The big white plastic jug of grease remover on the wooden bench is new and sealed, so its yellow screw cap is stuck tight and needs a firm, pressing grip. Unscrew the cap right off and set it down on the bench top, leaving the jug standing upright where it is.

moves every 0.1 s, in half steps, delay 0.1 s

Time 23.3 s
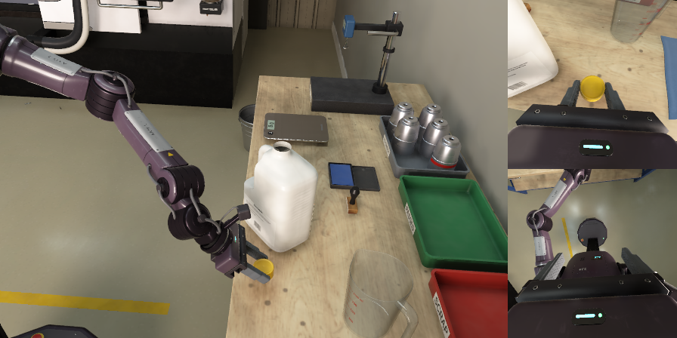C538 R409536395500600500493500400110e363513331 L513690399571571502503500400046e423615459

L498526501e495508480
L498516504
L498508504
hold
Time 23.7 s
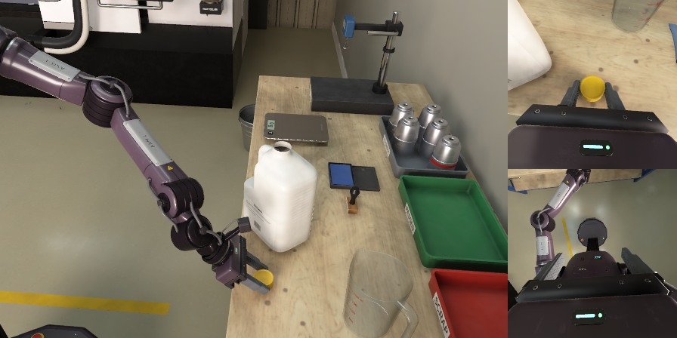C538 R409536395500600500493500400110e363513331 L514696399571570502503500400046e422616457

hold
hold
L498500501500500500517
hold
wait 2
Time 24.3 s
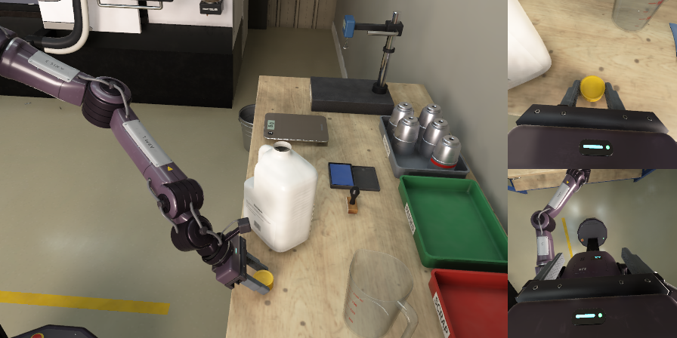C538 R409536395500600500493500400110e363513331 L514696399571570502503500400046e422617457

hold
hold
L497492502500500500519
L488478503
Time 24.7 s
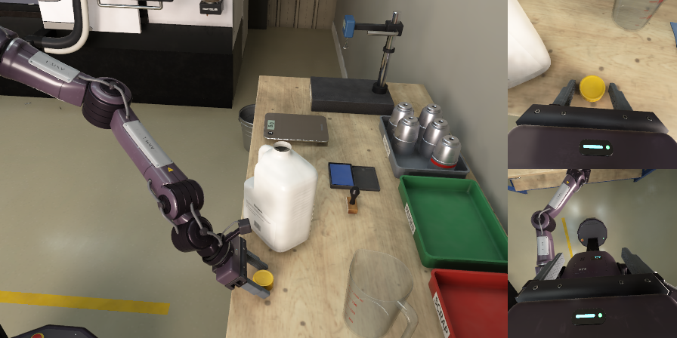C538 R409536395500600500493500400110e363513331 L514697398571570502503500400063e422617457

L475460501
L462438502
L454420502e507482547
L452416501e505482539
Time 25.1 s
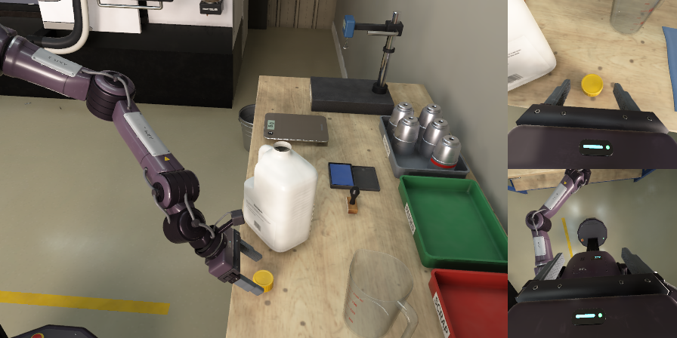C538 R409536395500600500493500400110e363513331 L509689398571571502503500400082e423615464

L453422500
L465440500
L477462500
L488482500
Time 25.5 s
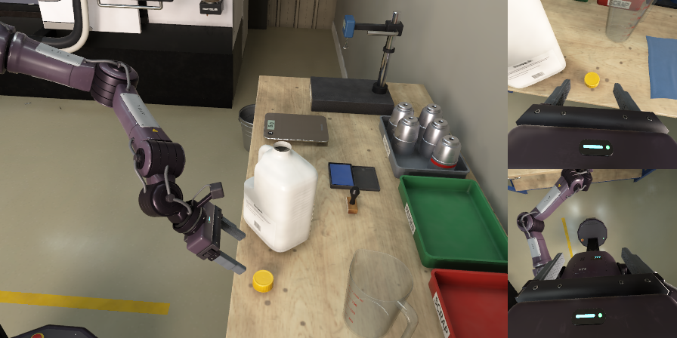C538 R409536395500600500493500400110e363513331 L500672399571570502502500400082e423613472

L496494500
hold
hold
hold
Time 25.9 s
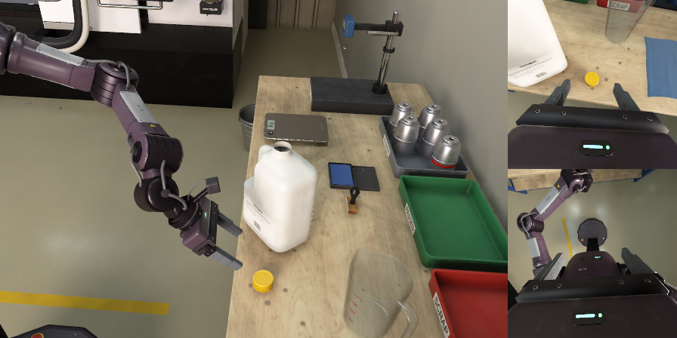C538 R409536395500600500493500400110e363513331 L499670398571571502503500400082e423613472

hold
L496498500
L496496500
L496496500
hold
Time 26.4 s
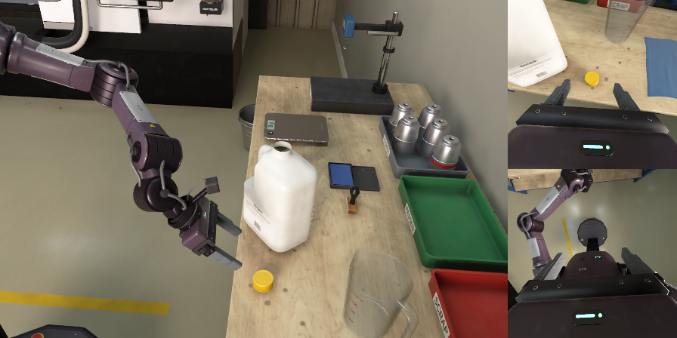C538 R409536395500600500493500400110e363513331 L498670398571571502503500400082e423613472

hold
hold
hold
hold
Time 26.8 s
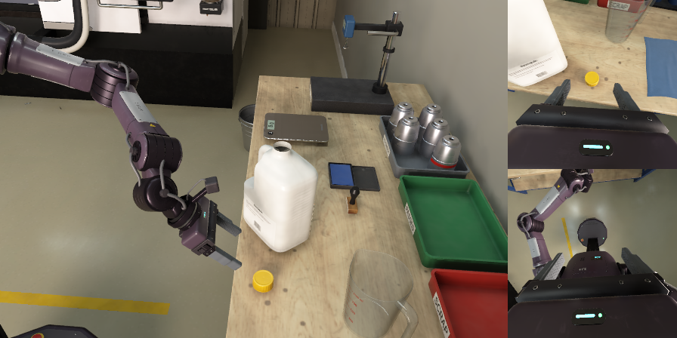C538 R409536395500600500493500400110e363513331 L498670398571571502503500400082e423613472

hold
hold
hold
